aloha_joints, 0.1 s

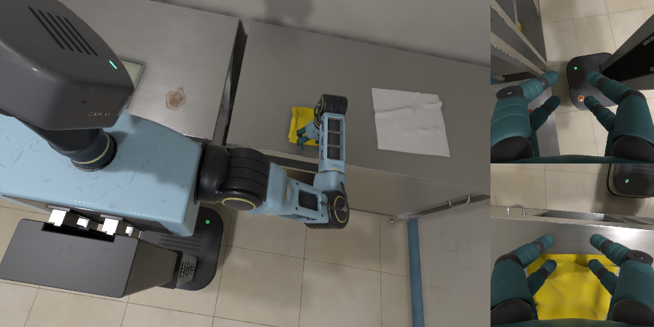R joints -5 52 4 96 -130 97 88, 370 -467 937, -9 -3 -100, -8 100 -2, 42, tips 18 -29 131, 19 29 131, -19 29 131, -19 -29 131. L joints 47 60 -110 127 49 -31 64, 197 74 885, -9 -57 -82, -99 17 -1, 31, tips 19 24 131, 19 -24 131, -19 -24 131, -19 24 131. Torso joints 847. Camera -83 -220 1822, 36 -3 -93, 16 -98 9
[0.816, 1.054, -1.913, 2.220, 0.848, -0.535, 1.117, 0.28, 0.019, 0.024, 0.131, 0.019, -0.024, 0.131, -0.019, -0.024, 0.131, -0.019, 0.024, 0.131, -0.091, 0.901, 0.068, 1.683, -2.263, 1.693, 1.533, 0.38, 0.018, -0.029, 0.131, 0.019, 0.029, 0.131, -0.019, 0.029, 0.131, -0.019, -0.029, 0.131, 0.847]

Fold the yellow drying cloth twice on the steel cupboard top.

[0.816, 1.054, -1.913, 2.220, 0.848, -0.534, 1.117, 0.29, 0.019, 0.024, 0.131, 0.019, -0.024, 0.131, -0.019, -0.024, 0.132, -0.019, 0.024, 0.132, -0.088, 0.895, 0.056, 1.666, -2.271, 1.676, 1.527, 0.38, 0.018, -0.029, 0.131, 0.019, 0.029, 0.131, -0.019, 0.030, 0.131, -0.019, -0.029, 0.131, 0.847]
